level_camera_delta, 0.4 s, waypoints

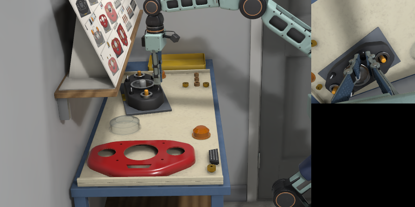R -27 695 1840, 0 100 0, -23 0 -97, 17. Base. Camera 809, -2 40 92, 100 5 0

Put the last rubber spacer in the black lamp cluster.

R500524500500500500491 B500500500
